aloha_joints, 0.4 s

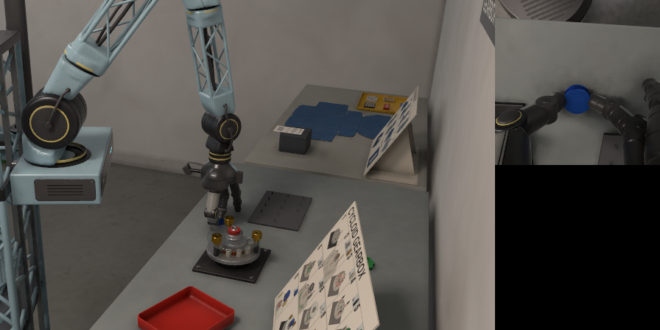R joints 2 30 9 140 -20 12 -42, 471 40 24, 0 0 -100, 38 92 0, 29, tips 0 -27 175, 30 98 175, 0 24 177, -30 98 175. Torso joints 543. Camera 334 -1448 792, 13 92 -37, 99 -12 5
[0.040, 0.521, 0.148, 2.436, -0.356, 0.203, -0.737, 0.19, 0.000, -0.027, 0.175, 0.030, 0.098, 0.175, 0.000, 0.024, 0.177, -0.030, 0.098, 0.175, 0.543]

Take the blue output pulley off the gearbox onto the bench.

[0.038, 0.521, 0.146, 2.436, -0.357, 0.202, -0.736, 0.16, 0.000, -0.028, 0.175, 0.030, 0.098, 0.176, 0.000, 0.024, 0.178, -0.030, 0.098, 0.175, 0.543]
